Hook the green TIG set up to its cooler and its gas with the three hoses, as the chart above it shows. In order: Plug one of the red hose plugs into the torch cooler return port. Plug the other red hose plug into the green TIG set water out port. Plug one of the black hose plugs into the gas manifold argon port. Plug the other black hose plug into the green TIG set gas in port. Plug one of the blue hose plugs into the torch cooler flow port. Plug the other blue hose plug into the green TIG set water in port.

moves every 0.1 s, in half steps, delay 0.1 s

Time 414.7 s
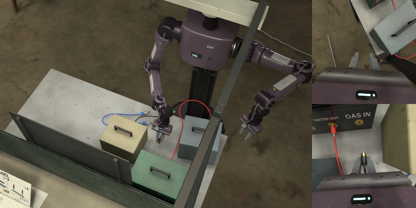C557 R508984493484592464408499540016e499937601 L619923474483598489445500584032e687857530

R484526448
R479522450
R477520453
R481514462e493482456
R485508474
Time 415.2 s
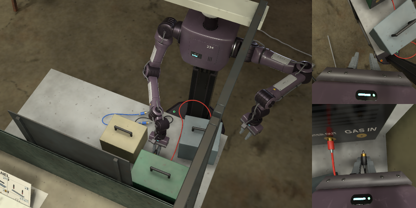C557 R503991479484592464408500540016e498933588 L619923474483598489445500584032e687857530

R492502488
L499498504
hold
hold
hold
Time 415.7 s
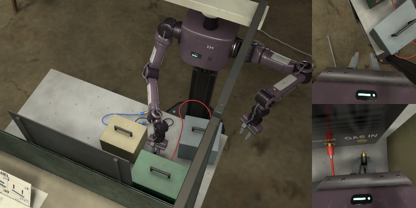C557 R502991477484592464408500540016e497932586 L619923474483598489445500584032e687857530

hold
hold
R497498503
hold
hold
hold
